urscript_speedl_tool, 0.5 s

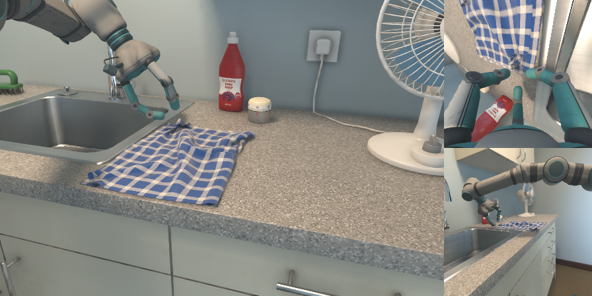R -132 238 838, 58 81 -11, -51 46 73, 39, tips 0 -29 179, 25 15 179, -26 15 179. Camera 1202, 0 39 92, 100 -1 0

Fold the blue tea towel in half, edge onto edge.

speedl(in_tool([-0.012, -0.011, -0.025, -0.24, 0.03, 0.04]), a=5)
rq_move(198)
set_thumb([0.000, -0.003, 0.000])
set_index([0.003, 0.001, 0.000])
set_middle([0.000, 0.000, 0.000])
